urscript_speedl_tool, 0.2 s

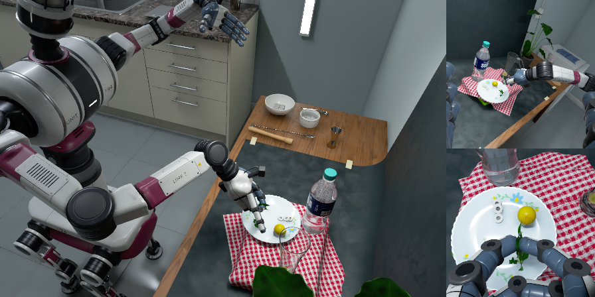R 120 752 594, 63 76 -14, -17 -3 -98, 0, tips 0 -11 146, 23 104 128, 0 5 144, -23 -22 97. L 6 416 1035, 29 18 -94, -89 -31 -33, 126, tips 0 76 145, 23 -74 147, 0 -74 147, -23 -74 147. Camera 900, 1 67 75, 100 -1 0

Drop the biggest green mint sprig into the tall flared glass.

speedl(in_tool([0.000, -0.001, 0.000, 0.00, 0.00, 0.00]), a=5) # right
rq_move(255) # right
set_thumb([0.000, 0.000, 0.000]) # right
set_index([0.000, 0.000, 0.000]) # right
set_middle([0.000, 0.000, 0.000]) # right
set_ring([0.000, 0.000, 0.000]) # right
speedl(in_tool([0.000, 0.000, -0.001, 0.00, 0.00, 0.00]), a=5) # left
rq_move(0) # left
set_thumb([0.000, 0.000, 0.000]) # left
set_index([0.000, 0.000, 0.000]) # left
set_middle([0.000, 0.000, 0.000]) # left
set_ring([0.000, 0.000, 0.000]) # left
